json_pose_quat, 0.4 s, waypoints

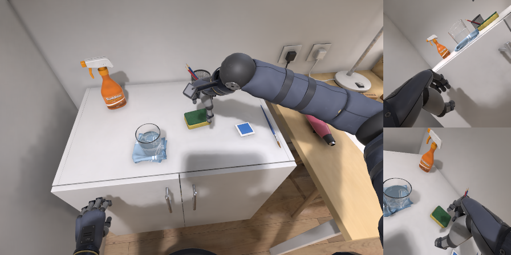R 546 -88 915, 0 0 -100, 93 37 0, 51, tips 15 1 125, 16 91 126, 6 44 74, -10 40 66, -22 39 59. L 335 236 695, 56 3 -83, -83 -4 -56, 31, tips 15 -24 124, 21 -70 125, 4 -70 125, -13 -70 121, -28 -72 109. Camera 126 -9 1344, 63 -7 -77, -11 -99 0
{"right": {"position": [0.546, -0.088, 0.915], "rotation": [0.000, -0.562, -0.827, -0.002], "gripper": 0.051, "thumb": [0.015, 0.001, 0.125], "index": [0.016, 0.091, 0.126], "middle": [0.006, 0.044, 0.074], "ring": [-0.010, 0.040, 0.066], "little": [-0.022, 0.039, 0.059]}, "left": {"position": [0.335, 0.236, 0.695], "rotation": [0.213, -0.693, 0.659, -0.200], "gripper": 0.031, "thumb": [0.015, -0.024, 0.124], "index": [0.021, -0.070, 0.125], "middle": [0.004, -0.070, 0.125], "ring": [-0.013, -0.070, 0.121], "little": [-0.028, -0.072, 0.109]}}

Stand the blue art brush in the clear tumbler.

{"right": {"position": [0.562, -0.185, 0.898], "rotation": [0.000, -0.558, -0.830, -0.002], "gripper": 0.042, "thumb": [0.014, 0.009, 0.116], "index": [0.015, 0.083, 0.115], "middle": [0.006, 0.044, 0.075], "ring": [-0.010, 0.041, 0.066], "little": [-0.021, 0.039, 0.060]}, "left": {"position": [0.335, 0.236, 0.696], "little": [-0.028, -0.073, 0.109]}}
